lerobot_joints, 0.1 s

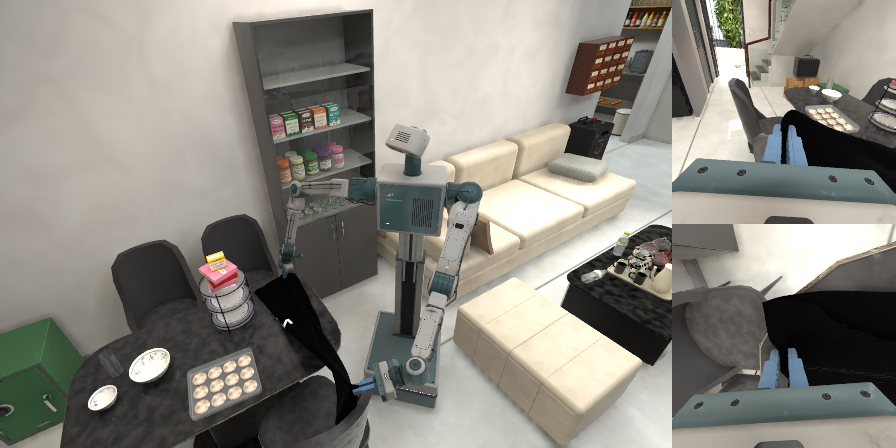R joints -61 64 81 40 -24 -117, 71 -739 785, 3 -29 -96, 71 68 -18, 11. L joints 53 -11 30 73 -56 -90, 841 -83 1087, 40 -89 -21, -91 -41 0, 6. Torso joints 915. Camera 1448 114 2162, -79 -28 -55, -28 96 -8
{"right_j1.pos": -61.3, "right_j2.pos": 64.1, "right_j3.pos": 81.1, "right_j4.pos": 40.3, "right_j5.pos": -24.1, "right_j6.pos": -116.9, "right_grip.pos": 10, "left_j1.pos": 53.2, "left_j2.pos": -10.6, "left_j3.pos": 30.2, "left_j4.pos": 73.3, "left_j5.pos": -56.4, "left_j6.pos": -89.6, "left_grip.pos": 6, "t1.pos": 915.4}

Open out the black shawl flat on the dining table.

{"right_j1.pos": -61.3, "right_j2.pos": 64.1, "right_j3.pos": 81.1, "right_j4.pos": 40.1, "right_j5.pos": -24.3, "right_j6.pos": -116.8, "right_grip.pos": 6, "left_j1.pos": 53.1, "left_j2.pos": -10.6, "left_j3.pos": 30.5, "left_j4.pos": 73.4, "left_j5.pos": -56.2, "left_j6.pos": -89.5, "left_grip.pos": 6, "t1.pos": 915.5}
